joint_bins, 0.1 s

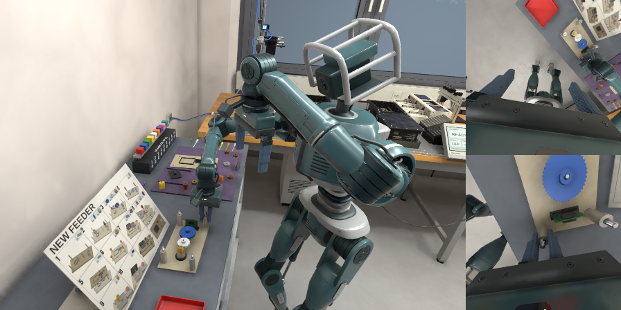R joints 63 45 -85 107 -112 82 5, 412 -181 50, 0 0 -100, 84 -54 0, 18. L joints 118 27 -76 89 -63 115 -109, 403 105 476, 0 0 -100, 0 -100 0, 110. Torso joints 455. Base. Camera 721 656 824, -39 -79 -48, -91 41 5

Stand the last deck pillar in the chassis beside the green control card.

128 129 128 129 128 128 128 0 128 128 128 128 128 128 128 255 128 128 128 128
